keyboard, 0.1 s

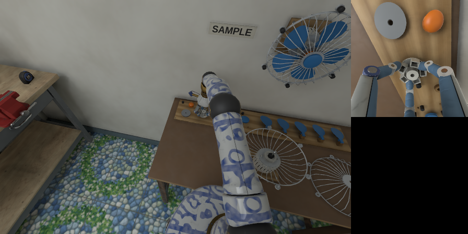R 166 750 636, 0 100 0, 86 0 51, 40, tips 0 -28 146, 23 14 145, -24 15 146. Base. Camera 1548, 0 78 62, 100 0 0

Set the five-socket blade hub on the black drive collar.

> d16 r11 s12 x15
